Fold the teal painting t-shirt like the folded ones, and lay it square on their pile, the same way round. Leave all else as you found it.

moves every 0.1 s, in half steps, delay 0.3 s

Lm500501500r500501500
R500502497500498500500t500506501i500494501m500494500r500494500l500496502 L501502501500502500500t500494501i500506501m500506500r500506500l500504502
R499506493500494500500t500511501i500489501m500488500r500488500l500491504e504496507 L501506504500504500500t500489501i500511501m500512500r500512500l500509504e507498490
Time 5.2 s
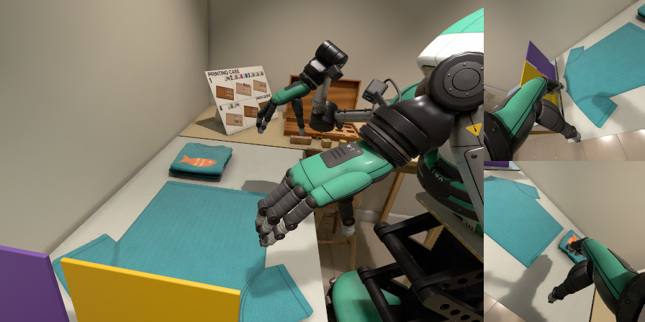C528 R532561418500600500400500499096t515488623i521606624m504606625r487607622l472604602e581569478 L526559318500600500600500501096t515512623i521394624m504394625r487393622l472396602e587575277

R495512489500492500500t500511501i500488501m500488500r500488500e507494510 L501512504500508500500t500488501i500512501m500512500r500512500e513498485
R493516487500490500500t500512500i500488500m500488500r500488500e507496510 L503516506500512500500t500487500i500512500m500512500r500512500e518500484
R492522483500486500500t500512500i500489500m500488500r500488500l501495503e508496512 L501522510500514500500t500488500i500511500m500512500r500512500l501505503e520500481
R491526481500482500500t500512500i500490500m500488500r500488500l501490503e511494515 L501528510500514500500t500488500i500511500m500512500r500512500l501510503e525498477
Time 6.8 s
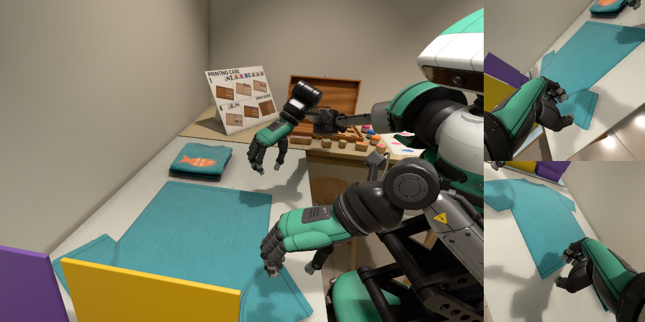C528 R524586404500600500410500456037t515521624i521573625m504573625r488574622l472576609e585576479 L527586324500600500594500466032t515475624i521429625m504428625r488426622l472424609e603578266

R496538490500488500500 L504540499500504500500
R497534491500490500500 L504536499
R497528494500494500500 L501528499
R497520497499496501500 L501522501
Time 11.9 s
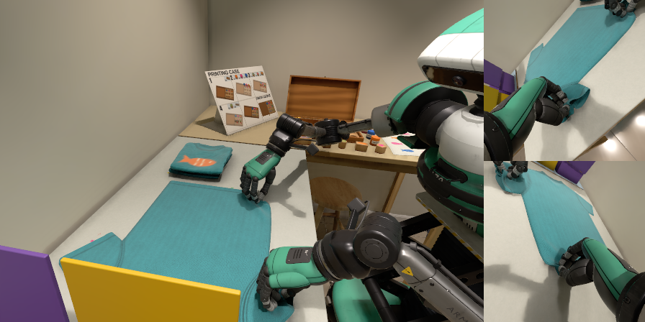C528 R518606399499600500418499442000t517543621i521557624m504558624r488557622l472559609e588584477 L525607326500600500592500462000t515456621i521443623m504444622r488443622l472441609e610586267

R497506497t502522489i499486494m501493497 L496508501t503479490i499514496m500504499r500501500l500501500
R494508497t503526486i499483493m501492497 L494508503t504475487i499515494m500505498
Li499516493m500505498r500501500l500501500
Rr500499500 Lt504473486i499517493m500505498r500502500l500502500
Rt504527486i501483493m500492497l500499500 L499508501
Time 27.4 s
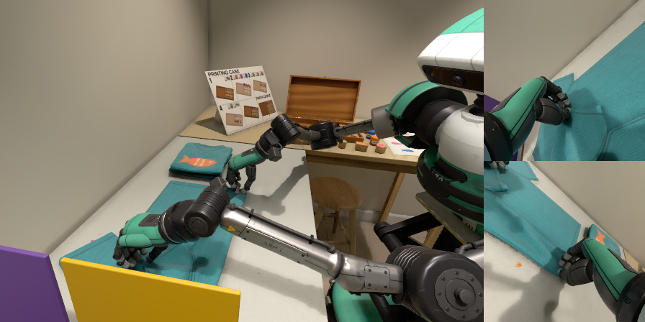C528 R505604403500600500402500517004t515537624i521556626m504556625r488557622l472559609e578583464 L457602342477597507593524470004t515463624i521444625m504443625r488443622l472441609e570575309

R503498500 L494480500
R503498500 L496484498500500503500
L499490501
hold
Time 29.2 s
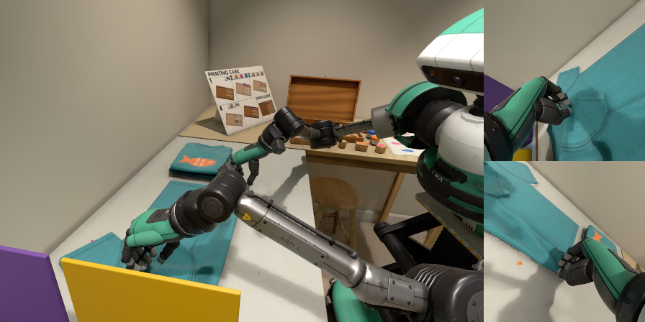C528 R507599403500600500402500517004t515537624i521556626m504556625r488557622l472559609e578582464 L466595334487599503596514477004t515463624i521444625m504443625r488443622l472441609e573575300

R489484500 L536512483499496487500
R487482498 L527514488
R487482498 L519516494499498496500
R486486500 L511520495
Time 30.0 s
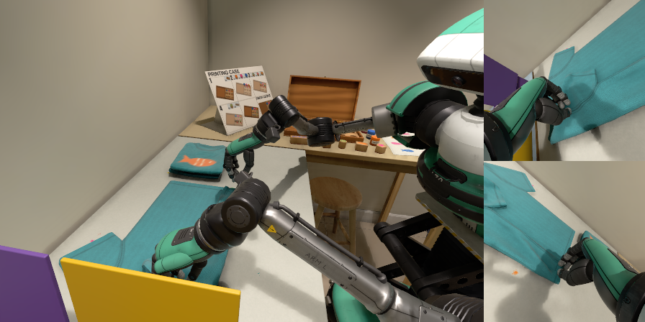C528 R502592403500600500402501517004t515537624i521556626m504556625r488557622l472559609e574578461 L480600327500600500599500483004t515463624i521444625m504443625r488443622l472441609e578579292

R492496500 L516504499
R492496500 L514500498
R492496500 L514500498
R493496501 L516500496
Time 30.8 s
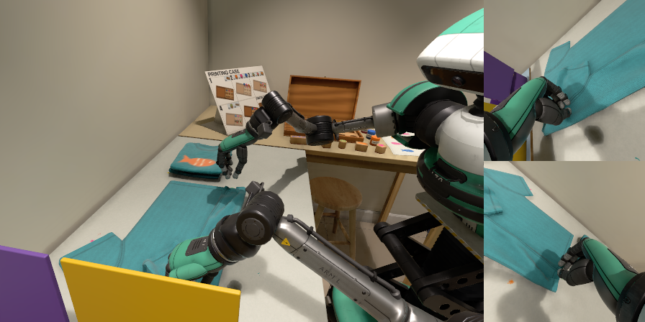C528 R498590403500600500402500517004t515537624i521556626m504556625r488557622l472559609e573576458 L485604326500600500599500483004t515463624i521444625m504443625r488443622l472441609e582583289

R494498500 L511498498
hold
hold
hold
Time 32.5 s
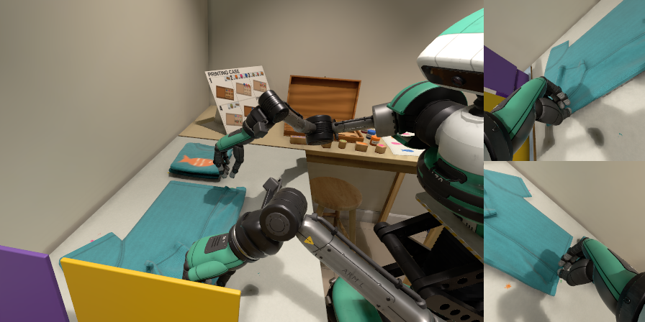C528 R496590403500600500402500517004t515537624i521556626m504556625r488557622l472559609e572575458 L492601326500600500599500483004t515463624i521444625m504443625r488443622l472441609e586584285

hold
hold
R500494500 L503492500
R500478500500500503500e507490493 L503478500e504482504
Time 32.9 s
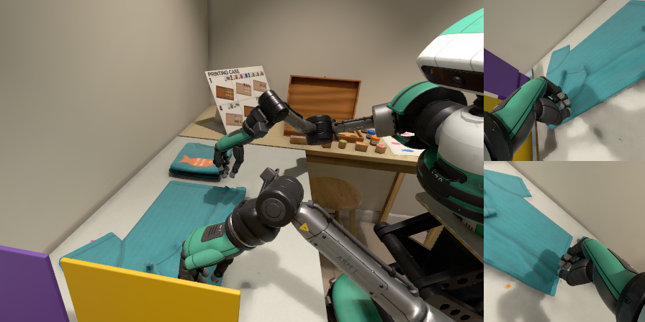C528 R496590403500600500402500517004t515537624i521556626m504556625r488557622l472559609e572575458 L491598327500600500599500483004t515463624i521444625m504443625r488443622l472441609e584582286

R503460500e515478484 L501462499e508466512
R506448500e519466479 L503446500e511454517
R504446502e516462476 L504444502501500501500e509452519
R500450500e516460479 L501450501e508452517
R499460499e516460482 L499460499e509454516
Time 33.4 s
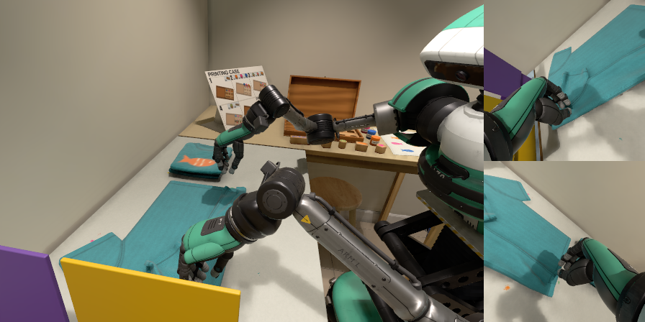C528 R496585403499600499402499517004t515537624i521556626m504556625r488557622l472559609e573573456 L491593327500600500599500483004t515463624i521444625m504443625r488443622l472441609e584579287

R500464500e517460486 L500462500e509454516
R500460500e517458486 L500462500e511452515
R501458501e516458485 L501460501e508452514
R501462499e516460485 L500460500e508454514
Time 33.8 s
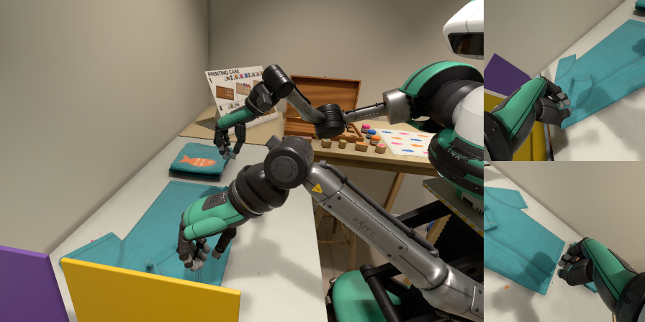C528 R496574403499600499402499517004t515537624i521556626m504556625r488557622l472559609e577564451 L491582327499600501599501483004t515463624i521444625m504443625r488443622l472441609e586568291

R500464500e516462485 L500464500e508454514
R500466500e516460485 L500468500e508454514
R500466500e515460484 L500466500499500499500e508454517
R500468500e516464482 L500468500e506456519
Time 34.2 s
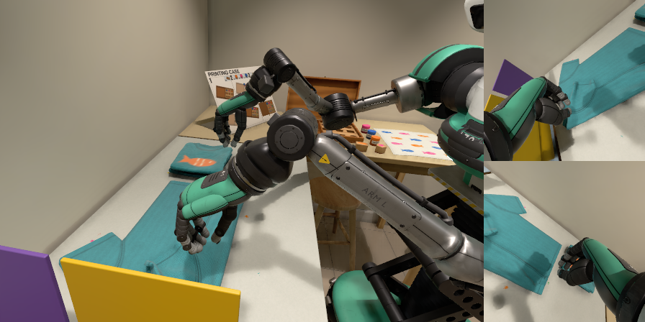C528 R496565403499600500402499517004t515537624i521556626m504556625r488557622l472559609e580554448 L491573327499600501599501483004t515463624i521444625m504443625r488443622l472441609e588558294

R500482500e518470481 L500480500e509464516
R500496500500500500500e512488483 L500496500e507484513
R499502499e505502490 Le501500507
hold
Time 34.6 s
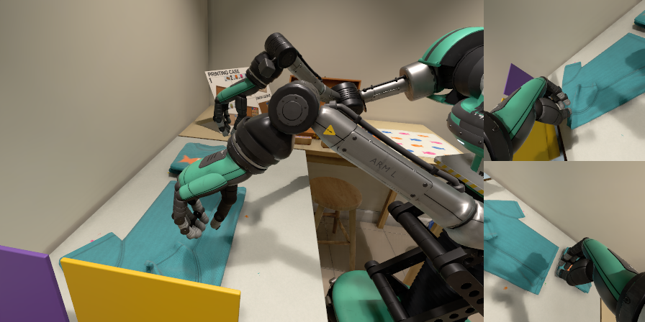C528 R496557403499600500402499517004t515537624i521556626m504556625r488557622l472559609e583546444 L491566327500600500599500483004t515463624i521444625m504443625r488443622l472441609e590548298

R497496500500500500500
L500494500500500500500
hold
R503496500 B502500499
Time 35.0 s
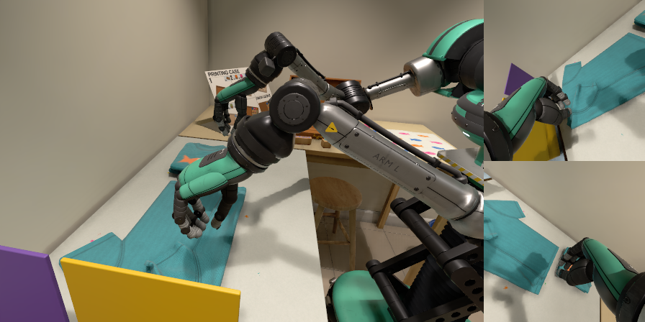C528 R496558403500600500401500517004t515537624i521556626m504556625r488557622l472559609e585545442 L491566327500600500599500483004t515463624i521444625m504443625r488443622l472441609e591546300

B506501496
B512501493
B517501490
B521501487
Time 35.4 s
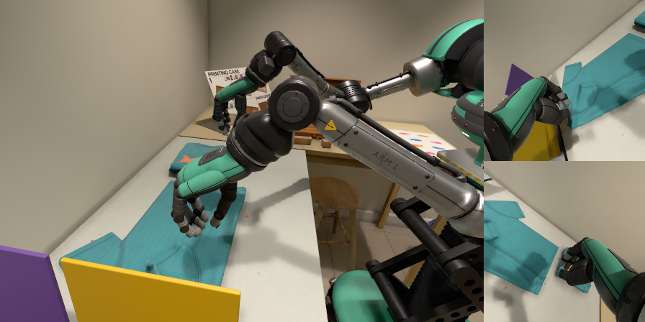C528 R496557403500600500402500517004t515537624i521556626m504556625r488557622l472559609e585544442 L491565328500600500599500483004t515463624i521444625m504443625r488443622l472441609e590546300

B525502485
B529502483
B531502481
B533502480
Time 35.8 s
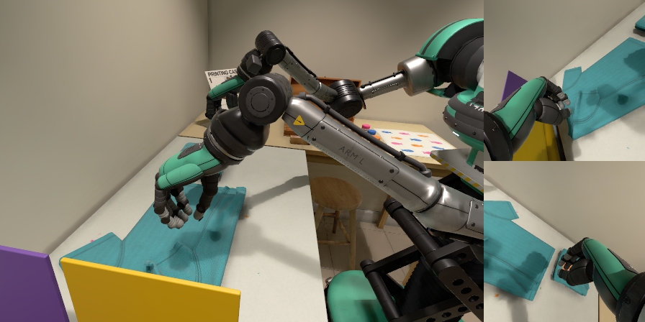C528 R489557407500600500402500520004t515537624i521556626m504556625r488557622l472559609e580545444 L482566332500600500598500480004t515463624i521444625m504443625r488443622l472441609e581546301

B535502479
B537502478
B537503478
B535503479
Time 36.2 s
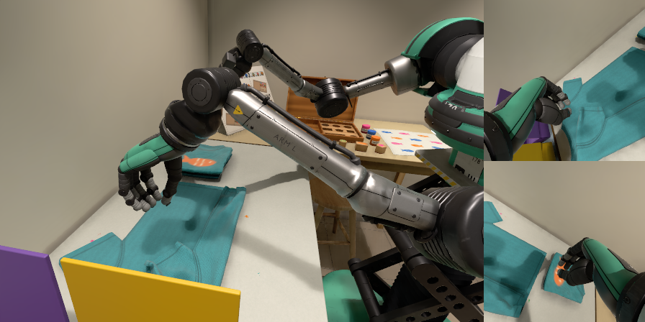C528 R478557416500600500403500526004t515537624i521556626m504556625r488557622l472559609e570544447 L467565341500600500597500475004t515463624i521444625m504443625r488443622l472441609e563546305

B533502480
B532502481
B529502483
B525502485
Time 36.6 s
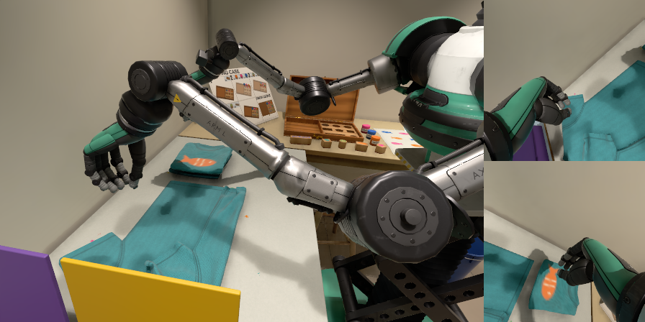C528 R465557427500600500405500532004t515537624i521556626m504556625r488557622l472559609e559544452 L448566353501600500595500468004t515463624i521444625m504443625r488443622l472441609e543546311

B521501487
B517501490
B512501493
B507501496
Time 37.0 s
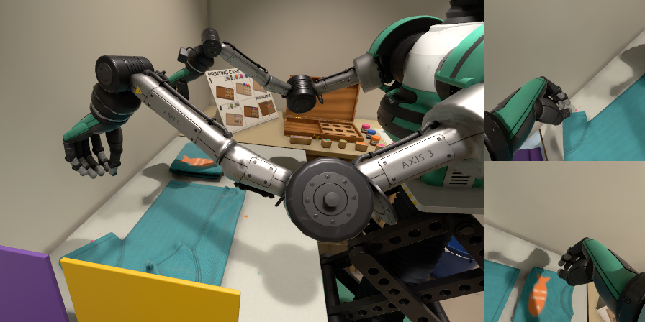C528 R455557437500600500407500537004t515537624i521556626m504556625r488557622l472559609e550544457 L435566364501600500593499463004t515463624i521444625m504443625r488443622l472441609e527546316

hold
hold
hold
hold
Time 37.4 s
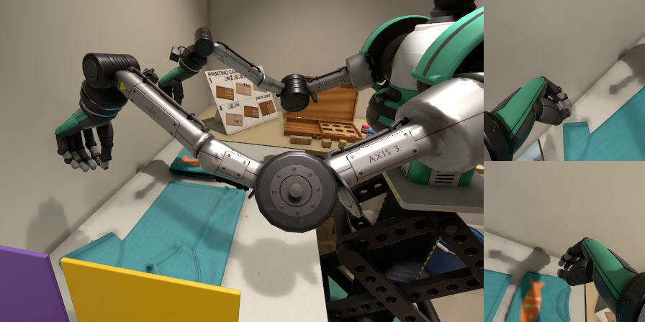C528 R451557441500600500408500539004t515537624i521556626m504556625r488557622l472559609e546544459 L429566369501600500592499461004t515463624i521444625m504443625r488443622l472441609e520546319

hold
hold
hold
hold
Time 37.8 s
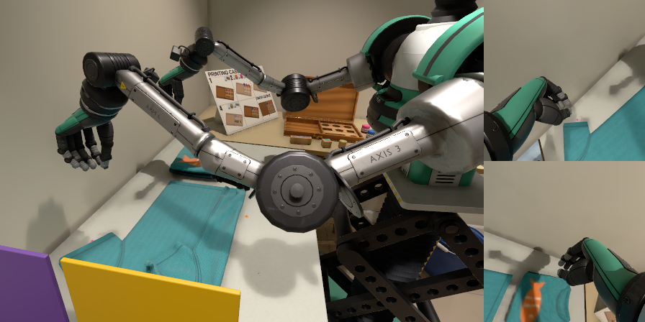C528 R451557441500600500408500539004t515537624i521556626m504556625r488557622l472559609e546544459 L429565369500600500592500461004t515463624i521444625m504443625r488443622l472441609e520546319

R502504490500496500500t500496500i500504500m500504500r499504500l500504500 L497504491500498500500t500505500i500495500m500495500r500495500l500495500
R501510477500492500500t500490500i500510500m500510500r500508500l500508500e501500504 L494508481500496500500t500511500i500489500m500489500r500492500l500492500
R500516465500486500500t500490500i500510500m500510500r500509500l500508500e500496506 L491514473500494500500r500491500l500492500
R497520459500484500500r500507500l500507500 L488520464500494500500r500493500l500494500
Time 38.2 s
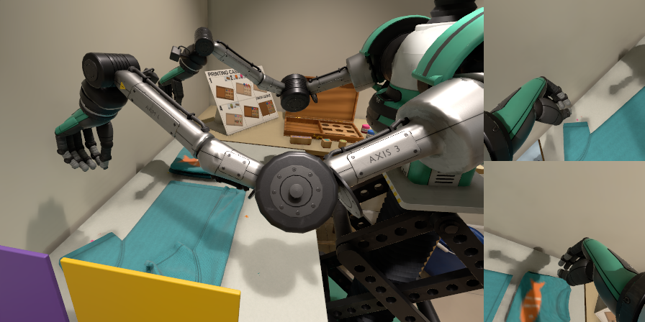C528 R451557441500600500408500539004t515537624i521556626m504556625r488557622l472559609e546544459 L429565369500600500592500461004t515463624i521444625m504443625r488443622l472441609e520546319

R499528452500482500500 L487526457500492500500
R503538448500480500500 L486532456500490500500
R503544448500478500500 L486536456499490501500
R504552449500478500500 L486540456499490501500
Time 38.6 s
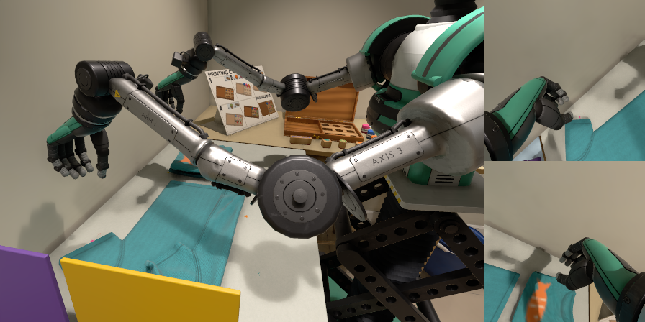C528 R450560434500600500405500530024t514528624i521567626m504566625r488566622l472568609e546544459 L427568363500600500594500465025t515473624i521433625m504433625r487433622l472432609e521546317

R504558455500478500500 L484546460501492501500
R506564459500480500500 L487548466501492501500
R507562469500482500500 L490550471499492501500
R508562476499484501500 L491550476500492500500
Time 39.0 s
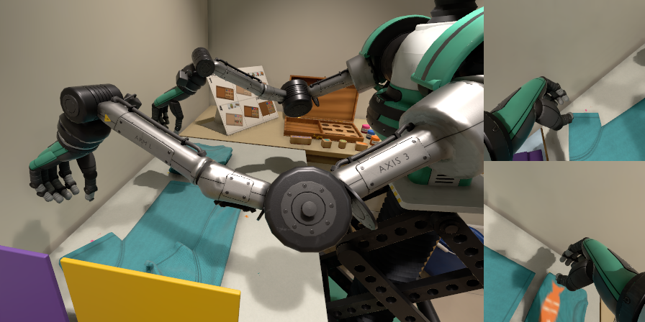C528 R451570423500600500401500515025t515527624i521567626m504567625r488568622l472570609e548549455 L424576353500600500596500472026t515474624i521433625m504433625r487432622l472431609e522548314

R509564483499486501500e515520505 L492552477500492500500
R509564489500488500500 L492550480499494501500
R509560492500490500500 L493548484499494501500
R507552493499492501500 L495542489
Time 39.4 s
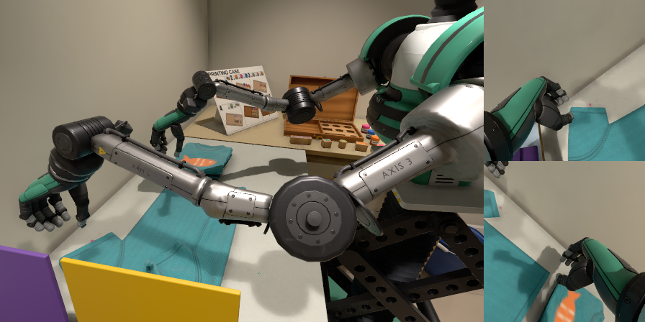C528 R452584416500600500400500501025t515527624i521567626m504567625r488568622l472570609e551554453 L421588347500600500597500478026t515474624i521433625m504433625r487432622l472431609e524550313

R504544496500496500500 L497534494500498500500
R503532497500498500500 L499524496500498500500
R503516500 L499512499
R501504501 L500502500
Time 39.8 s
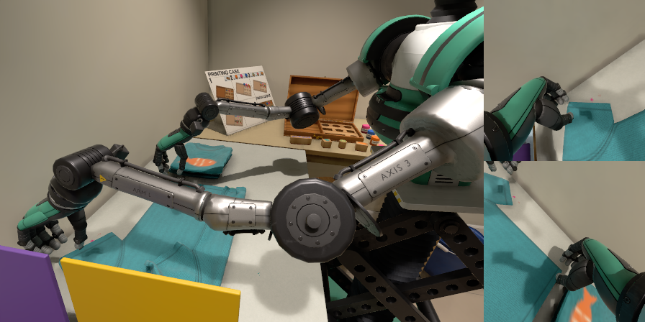C528 R454597414500600500400500493025t515527624i521567626m504567625r488568622l472570609e554558454 L420598343500600500598500482026t515474624i521433625m504433625r487432622l472431609e524552315

hold
hold
hold
hold
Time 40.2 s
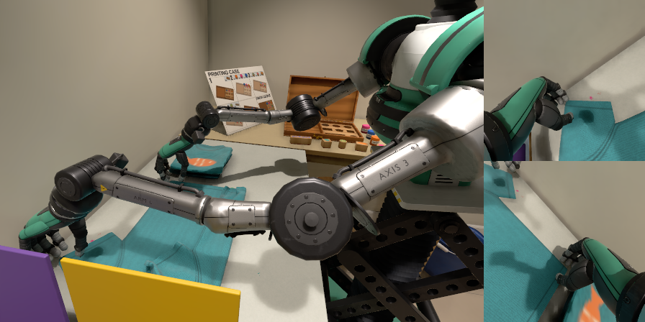C528 R454602413500600500400500492025t515527624i521567626m504567625r488568622l472570609e555559453 L419602343500600500598500482026t515474624i521433625m504433625r487432622l472431609e524552316

R500504500 L500504500
R500512500 L499512499
R500518500 L499518499
R499518499 L497518500
R500516500 L497518500
R500514500 L499516499
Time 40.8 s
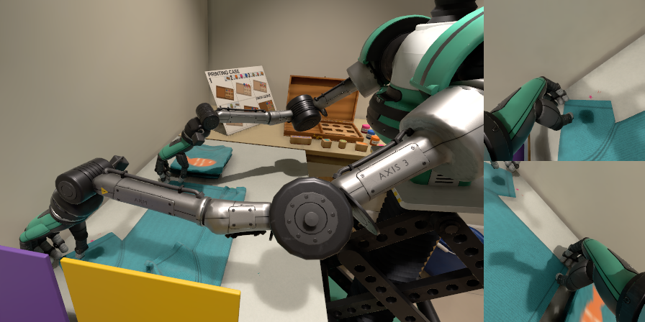C528 R454604413500600500400500492025t515527624i521567626m504567625r488568622l472570609e555559453 L419603342500600500598500483026t515474624i521433625m504433625r487432622l472431609e524552316

R501512501 L501514499
R501512501
Rt501499500 Li500499501
hold
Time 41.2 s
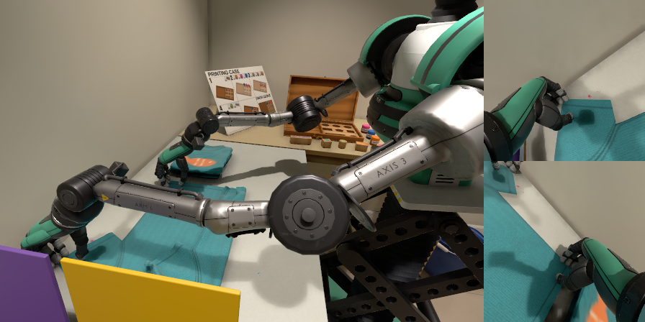C528 R454606413500600500400500492025t514527624i521567626m504567625r488568622l472570609e555560452 L418606343500600500598500482026t515474624i521434625m504433625r487432622l472431609e524552317

Lt500500501
Rt501499501
Li500498500
Rt502498501
R501510501t501503500i500496500m500496500r500496500l501496500 L503514497t500496500i500503500m500504500r500504500l500503500
R506510503t502512497i500492498m500497499r500493500l501493500 L506512497t501487497i500506499m500502500r500506500l500505500
R507510502t503525492i500486496m500493498 L509512497t502475491i500513496m500505498r500506500l500505500
Rt504530488i499485494m500492497r500496500l500496500 Lt503471488i499516495m500507497r500505500l500505500
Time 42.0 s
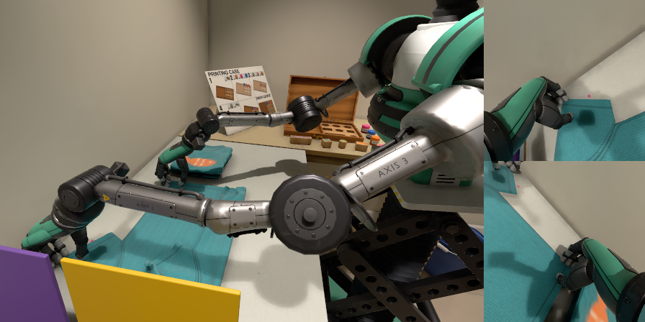C528 R454606413500600500400500492025t514527624i521567626m504567625r488568622l472570609e555560452 L419606343499600500598501482025t515473625i521433625m504433625r487432622l472431609e524552317

Rt502517493i500491497m500495498r500497500l500497500 Lt502484494i499509498m500505499
Rt501508497i500494499m500498500r500497500l500497500 Lt501493497i500505499m500501500
Rt500503500i500496500m500500501 Lt501495499i500504499r500502500l501502500
Rt500499501i500497500r500498500l500498500 Lt500499500i500503500m500499501r500503500l501502500
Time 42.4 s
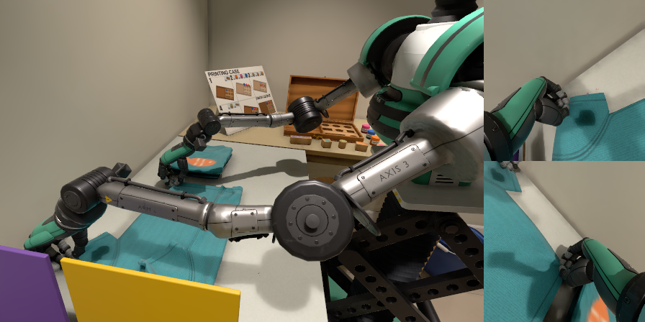C528 R455607413500600500400500492000t516544620i520558623m504559623r488561622l473562609e556561453 L420607343499600500598501482000t516456620i521442623m504440623r487439622l472437609e525553316

Rt500498501i500498500m500500501r500497500l500497500 Lt500502501i500501500
R504508502t500502499i500496499m500499500 L503508497t501496499i500504499m500501500l500501500
R507508502t500504499 L507510496t501489495i500508497m500504499l500501500
R510508502m500499500 L510510496
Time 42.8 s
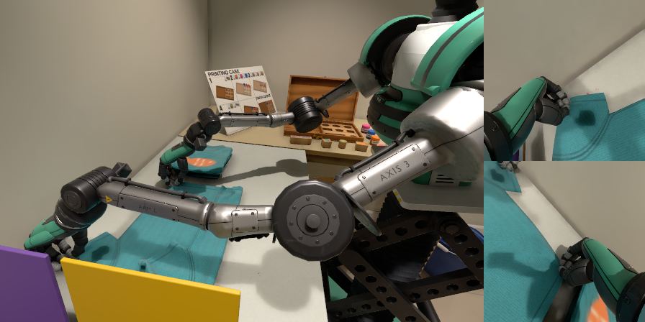C528 R455606413499600500400499492000t516543621i521557624m504559624r488558622l473559609e556560453 L420606342499600500598501482001t516457621i521442624m504439624r487442622l473440609e525553316

Rt500503499 Lt501490496i499508498l500501500
Rr500499500l500499500 Li499507498r500501500
Rt500501500 Lt501492497l500501500
Ri500497499 Lt501494498i500506498r500502500l500501500
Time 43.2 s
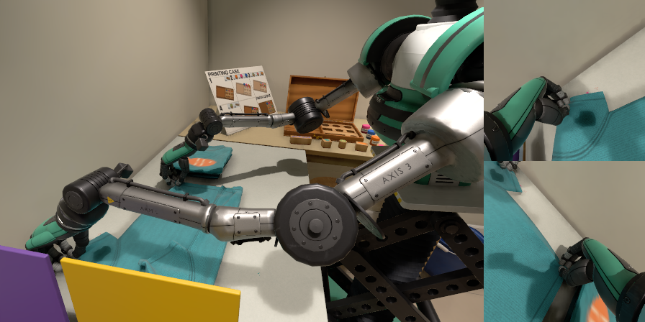C528 R456606413499600500400499492000t516543621i521557624m504558624r488555622l473557609e557561453 L421606342499600500598501482000t516456621i521443624m504442623r488443622l473441609e526554315

Rt500500501i500498500 Lt501496499i500505499m500499501l500501500
Rt501508497i499493498m500498499 L504510499t502489496i499509498m500502500
R506510503t502520491i499487495m501494498r500499500 L509510497t503478488i499515494m500505498l500501500
R507510502t504526486i499483493m501492497l500499500 Lt504475486i499517493m500507497
R506510503 Lt504475487r500501500l500501500
Rt504525486i499482492m500493497r500499500l500498500 Lt504475487i498518493m501505498l500501500
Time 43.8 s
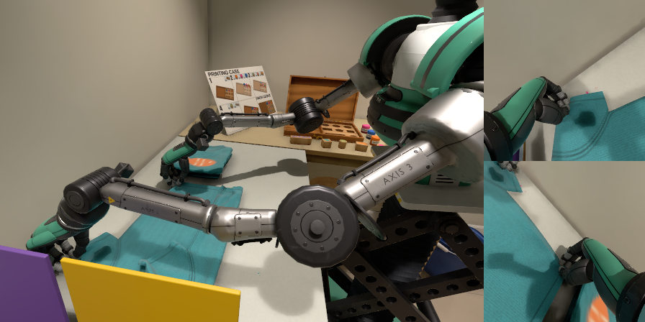C528 R456606413499600500400499492000t516543622i521557624m504557624r488555622l473556609e557561454 L421606342499600500598501482000t515456621i521443625m504443624r488445622l472442609e526554315

Rr500498500 L504510499t504475486i498519492m501505498r500502500l500502500
Ri498481492m500493497 Lt504475486m501506498
hold
Li499520492l500501500
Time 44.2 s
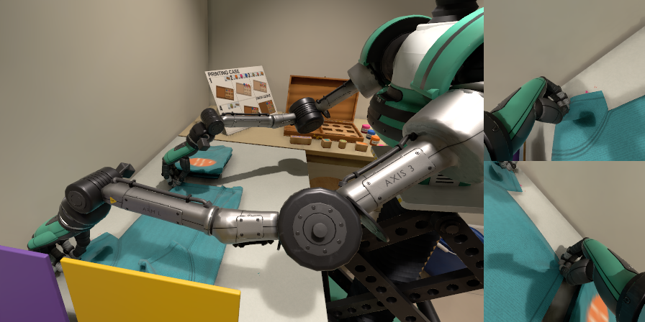C528 R457606414499600500400499492000t516546621i522557625m504555623r488553622l472555609e557562454 L422606342499600500598501482000t515454621i520442625m504444623r488446622l472444609e527555314

Lt504474486m500507497r500501500
Rt504524487m501493497l500499500
Li502521491
Lt507473485m501508496r500501500l500501500
Rm500492497r500499500
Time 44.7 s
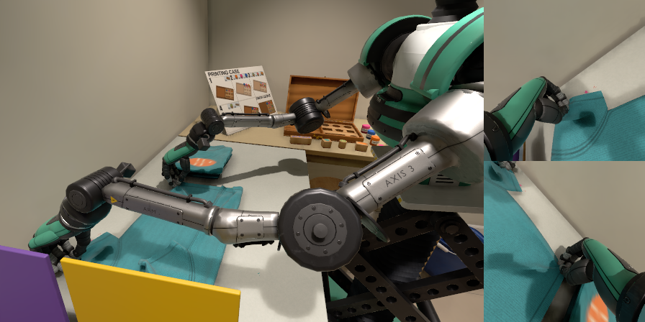C528 R457606414499600500400499492000t515547621i524556625m504555624r488552622l472554609e557562454 L422606342499600500598501482000t513454621i518442625m504444624r488447622l472446609e527555314

Lt505480488i499518492
Ri496482492
hold
Rm500492496 Lm501505498
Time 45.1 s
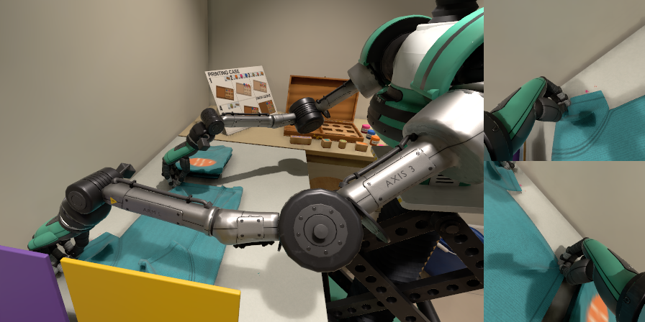C528 R457606414499600500400499492000t516547621i524556625m505555624r488552622l472553609e557562454 L422606342499600500598501483000t514448619i522446624m504448622r488449622l472447609e527555314

Rt504524486l500499500
Ri497481492
hold
R501510501 L500508497
R503506500500500500500m501492497r500499500 L504496496500500500500
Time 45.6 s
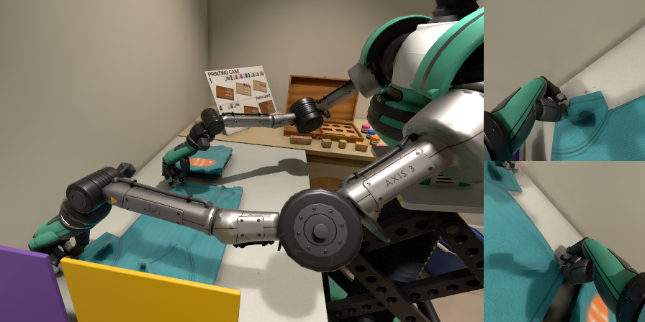C528 R457606413499600500400499492000t515547621i523555625m503555624r488551622l472552609e557562454 L422606342499600500598501482000t513448619i518444625m504447623r488449622l472447609e527555314

R504500502501500501500 L509480495500500503500
R504492502500500503500t504525486 L513464496500498506500t506480488i502520491
R506486500500502506500m501491496 L520456498501498507500
R507484502500504508500i496482492 L524454497501500507500
R500500500500500500500l500499500 L500500500500500500500t502510505i503502500m500498502r500503500l500503500
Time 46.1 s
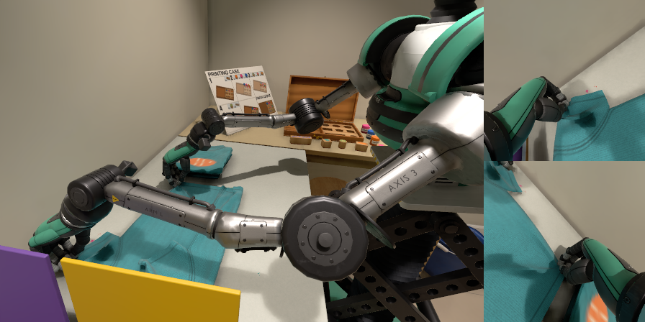C528 R457606414498600500400498492000t515547621i523555625m504554624r488550622l472552609e558562455 L423603342498600500598502483000t513448619i518444625m504447623r488449622l472447609e528556312

Rt504525486r500499500 Lt502508505i503505500m500501502r500504500l500504500
Lt501507505i502506500m500501502
Rt504525486 Lt501503501i500506498m500499500r500498500l501498500
Ri494483492 Lt502487494i499514494m500504498
